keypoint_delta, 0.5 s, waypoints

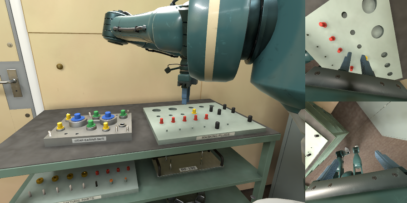R 583 44 437, 0 100 0, 94 0 -35, 110. L 145 203 687, 0 100 -1, 45 1 89, 29. Base. Camera 292, 0 29 96, 100 1 0

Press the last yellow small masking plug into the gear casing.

R500500500500500500500501500 L549520526502500501502501501 B500500500
